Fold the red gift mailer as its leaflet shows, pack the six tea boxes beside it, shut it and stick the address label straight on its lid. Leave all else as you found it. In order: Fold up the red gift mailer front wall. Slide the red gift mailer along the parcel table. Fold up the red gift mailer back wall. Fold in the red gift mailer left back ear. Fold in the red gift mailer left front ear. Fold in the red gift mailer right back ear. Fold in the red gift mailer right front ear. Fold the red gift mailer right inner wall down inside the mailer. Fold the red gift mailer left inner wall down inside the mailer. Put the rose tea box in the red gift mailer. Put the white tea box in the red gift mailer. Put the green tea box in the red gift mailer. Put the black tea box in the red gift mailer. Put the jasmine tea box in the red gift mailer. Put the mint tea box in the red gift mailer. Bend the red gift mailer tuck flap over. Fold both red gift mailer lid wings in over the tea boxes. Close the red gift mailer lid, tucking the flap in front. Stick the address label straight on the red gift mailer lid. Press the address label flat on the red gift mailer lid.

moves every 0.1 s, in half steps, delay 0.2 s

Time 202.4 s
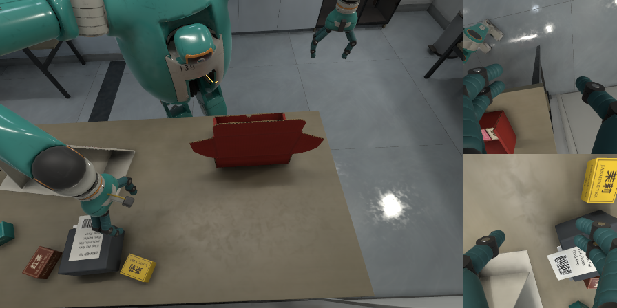C559 R425640290500600500477501403085t500448646i512550647m488550647e369552329 L581629429500600500598500480088t500553645i512448647m488448647e572550500

R415498469
R414498473
R417498471
R419498470
R411504468e485502510
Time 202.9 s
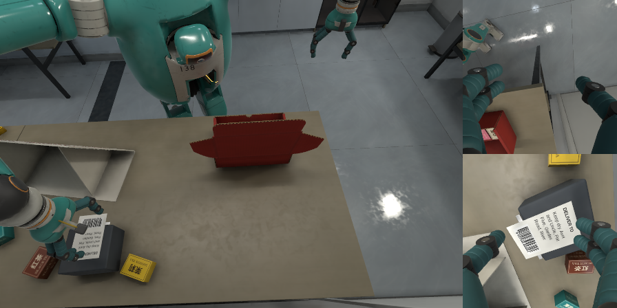C559 R405639278501600501475501403085t500448646i512551647m488550647e362553333 L581629429500600500598500480088t500553645i512448647m488448647e572549500

R402510465
R400512463
R406514466
R430516475
R455520484
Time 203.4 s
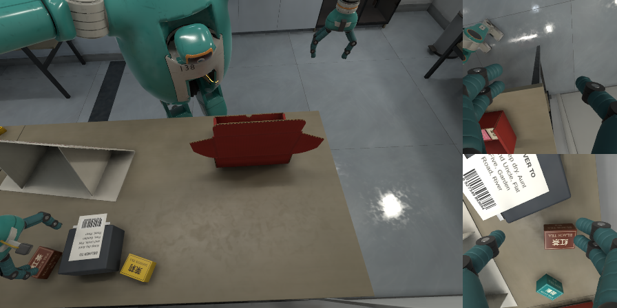C559 R379641269501600501475501403085t500448646i512551647m488550647e358556335 L581629429500600500598500479088t500553645i512448647m488448647e572550500

R466522487
R472520488
R483512493
R494504498
hold
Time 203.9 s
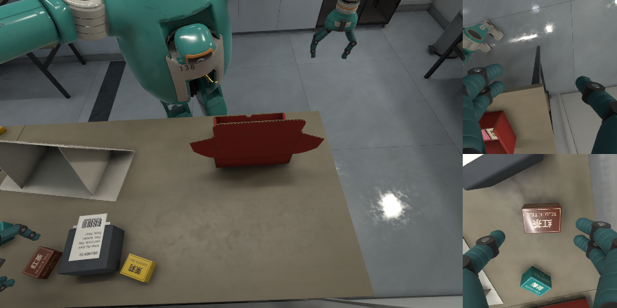C559 R366646264501600501475501403085t500448646i512551647m488550647e359560333 L582629429500600500598500480088t500553645i512448647m488448647e572550500

hold
R498546499499502502500
R497586497
R499588498
R501562498t500501500
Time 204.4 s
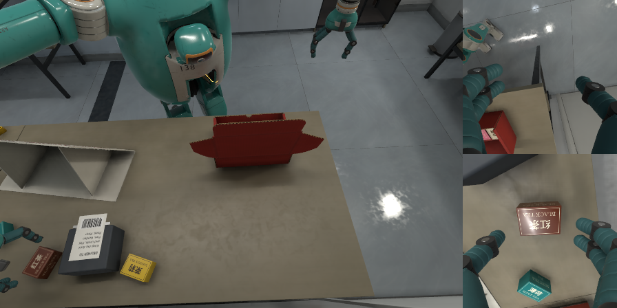C559 R365653264500600501474500403085t500448646i512551647m488550647e360562332 L582629429500600500598500479088t500553645i512448647m488448647e572550500

R502542501t500505500i500497500m500498500e513520491
R499526502t500502500i500498500m500499500
R500512500t500504500i500497500m500497500
Rt500498500i500500499m500501500
Rt500499500i500501500m500500499
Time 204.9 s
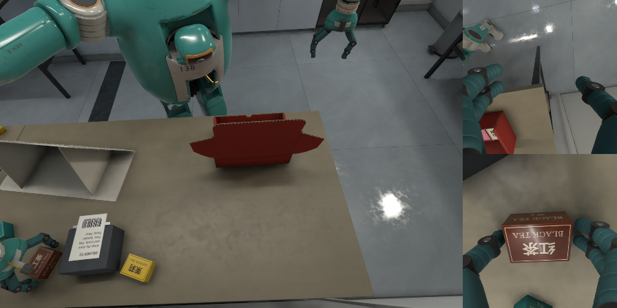C559 R364667264500600500474500403081t500451646i512549647m488549647e364571329 L582629429500600500598500480088t500553645i512448647m488448647e572550500

Rt500502500i500496500m500496500
Rt500510500i500494500m500489500
Rt500501500i500499500m500499500
Rt500504500i500496500m500497500
Rt500511499i500490500m500492500
Rt500520497i500484499m500485499
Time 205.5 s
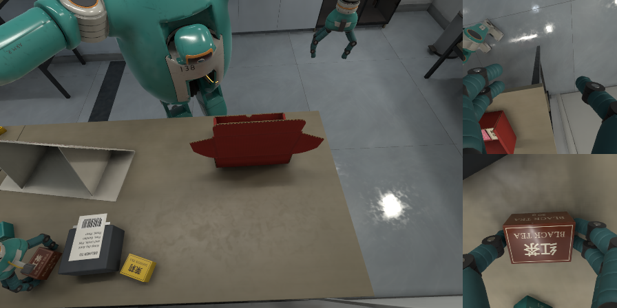C559 R365667264500600500474500403072t500455646i512545646m488544647e364571329 L582629429500600500598500480088t500553645i512448647m488448647e572550500

Rt500520496i500484498m500483498
Rt500521496i500482497m500482497
hold
hold
Ri500483498
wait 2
R500482500
R500460500
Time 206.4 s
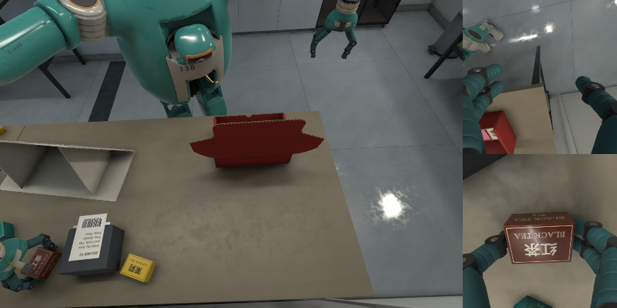C559 R365667263500600500474500403063t500460645i512540646m488540647e364571329 L582629429500600500598500480088t500553645i512448647m488448647e572550500

R501434502
R508418508
R521414514
R531426517
R522456510
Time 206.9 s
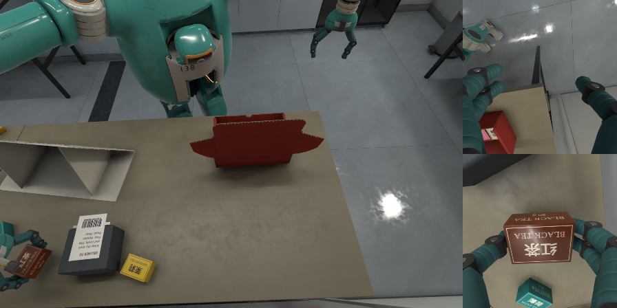C559 R365656264500600500474500403063t500460645i512540646m488540647e360563332 L582629429500600500598500480088t500553645i512448647m488448647e572549500

hold
hold
hold
R542494511e506486500
R586490525
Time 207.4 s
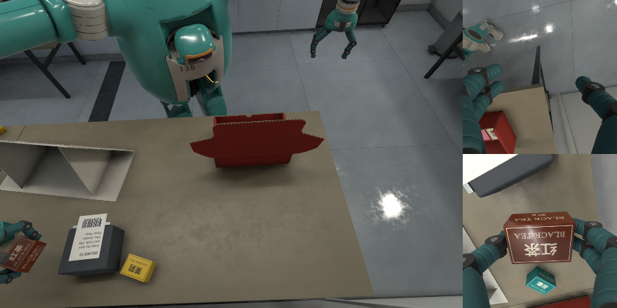C559 R369643266500600500474500403063t500460645i512540646m488540646e357558335 L582629429500600500598500480088t500553645i512448647m488448647e572550500

R606486531
R603488532
R597490532
R590494535
R590498537e524488488
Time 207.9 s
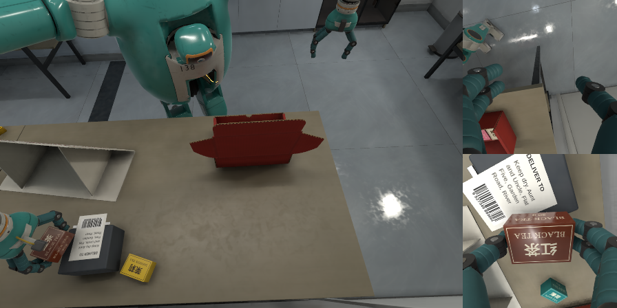C559 R390641273500600500474500403063t500460645i512540646m488540646e359554334 L582630429500600500598500480088t500553645i512448647m488448647e572550500

R590500537501500498500
R589500539
R586496542
R572502555500496500500
R556508569500492500500e516490496
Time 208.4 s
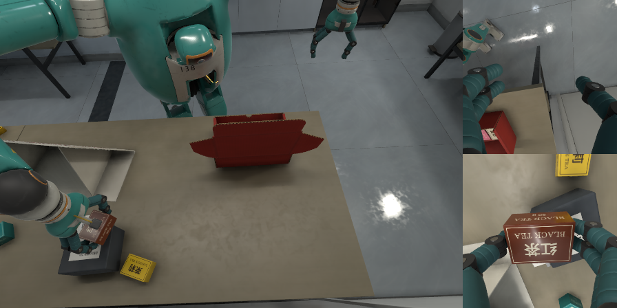C559 R412640281500600500474500403063t500460645i512540646m488540646e366552331 L582630429500600500598500480088t500553645i512448647m488448647e572549500

R549510573501492498500
R549510573501492498500
R548512575502492501500
R547508573502492501500
R534506575500490500500e518490495
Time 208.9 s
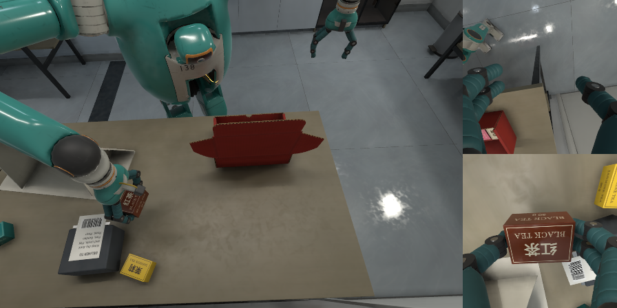C559 R431642301500600500480500402063t500460645i512540646m488540646e371550329 L581629429500600500598500479088t500553645i512448647m488448647e572550500

R518504579501490498500
R511500582502492499500
R510500579502492501500
R512502578500492500500
R516502577500492500500
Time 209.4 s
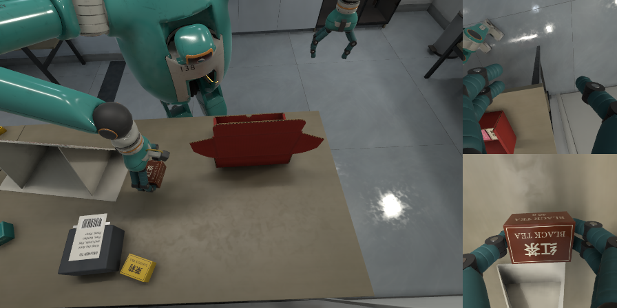C559 R439643322500600500488500401063t500460645i512540646m488540646e374549328 L582629429500600500598500480088t500553645i512448647m488448647e572550500

R533500569500492500500
R550498559500492500500e569492481
R557498557502492501500
R557498557502492501500
R557498557502494501500
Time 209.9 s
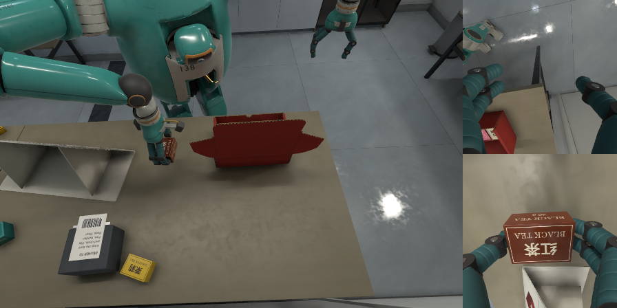C559 R445644340500600500495500400063t500460645i512540646m488540646e384548325 L581629429500600500598500479088t500553645i512448647m488448647e572550500

R559496551501494498500e586496494
R572500540501494498500
R585502529
R591500523500496500500
R589502522500494500500
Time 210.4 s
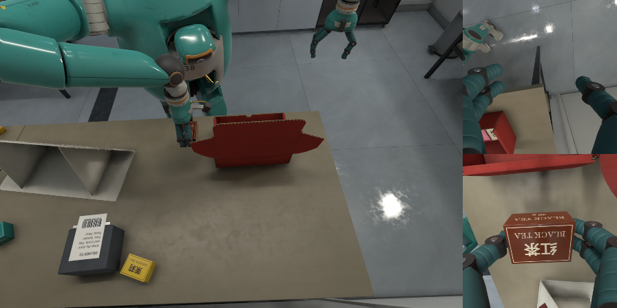C559 R464643356500600500502500400063t500460645i512540646m488540646e409548322 L581630429500600500598500480088t500553645i512448647m488448647e572550499

R589504522e584510521
R584506519501496498500
R553522510
R515544504
R498550499
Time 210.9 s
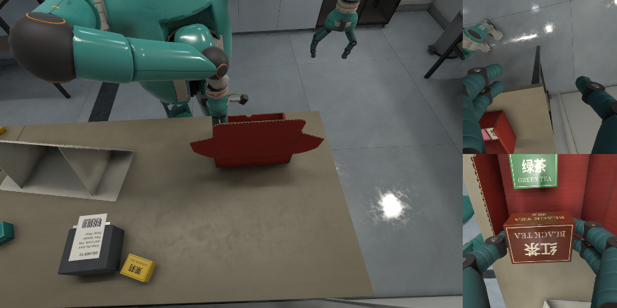C559 R486644361500600500506500400063t500460645i512540646m488540646e432551326 L582629428500600500598500479088t500553645i512448647m488448647e572550500

R498548499
R501530498
hold
hold
hold
